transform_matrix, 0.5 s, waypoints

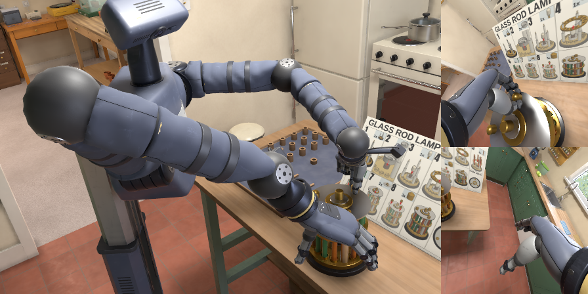R 414 -372 340, 0 0 -100, 100 0 0, 96, tips 15 -12 123, 21 106 124, 4 106 125, -13 107 122, -28 104 102. L 561 18 205, 0 0 -100, -26 -96 0, 13, tips 14 -30 124, 24 -57 125, 6 -59 125, -10 -43 56, -22 -42 51. Base. Camera 287 -917 892, -8 87 -49, 99 3 -11
right matrix: 0.000 1.000 -0.001 0.414 1.000 0.000 0.001 -0.372 0.001 -0.001 -1.000 0.340; gripper: 0.096; thumb: 0.015 -0.012 0.123; index: 0.021 0.106 0.124; middle: 0.004 0.106 0.125; ring: -0.013 0.107 0.122; little: -0.028 0.104 0.102
left matrix: 0.964 -0.265 -0.002 0.561 -0.265 -0.964 0.000 0.018 -0.002 0.001 -1.000 0.205; gripper: 0.013; thumb: 0.014 -0.030 0.124; index: 0.024 -0.057 0.125; middle: 0.006 -0.059 0.125; ring: -0.010 -0.043 0.056; little: -0.022 -0.042 0.051
base: 0.000 0.000 0.000

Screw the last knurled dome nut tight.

right matrix: -0.001 1.000 0.000 0.413 1.000 0.001 0.001 -0.372 0.001 0.000 -1.000 0.340
left matrix: 0.799 -0.601 -0.001 0.559 -0.601 -0.799 0.004 0.018 -0.003 -0.002 -1.000 0.206; gripper: 0.000; thumb: 0.015 -0.045 0.119; index: 0.023 -0.051 0.122; middle: 0.006 -0.052 0.122; ring: -0.011 -0.042 0.056; little: -0.021 -0.042 0.051
